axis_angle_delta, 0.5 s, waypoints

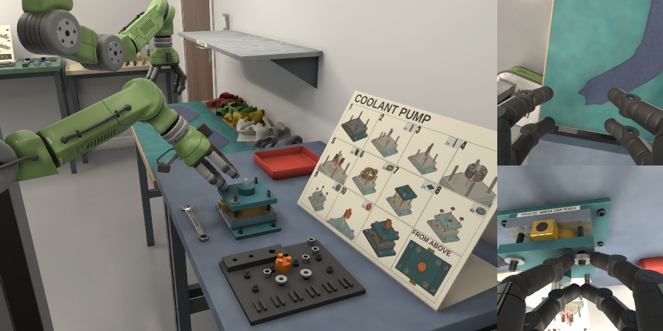R 442 -27 94, 66 8 -75, -11 99 2, 14, tips 18 -13 147, 18 18 147, -18 6 146, -18 -7 146. L 295 560 170, 0 0 -100, 92 39 0, 55, tips 19 35 146, 18 -36 146, -18 -35 147, -18 35 146. Base. Camera 369 -899 481, 13 92 -38, 99 -14 -1

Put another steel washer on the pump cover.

right position: 0.0 0.0 0.0; gripper: 2.6; thumb: 0.0 -0.8 0.0; index: 0.0 0.7 -0.1; middle: 0.0 1.0 0.0; ring: 0.0 -1.0 0.0
left position: 0.0 0.0 0.0; rotation: -0.16 0.80 -0.58 0.3; thumb: 0.0 0.0 0.0; index: 0.0 -0.1 0.0; middle: 0.0 0.0 0.0; ring: 0.0 0.0 0.0
base: 0.0 0.0 0.0
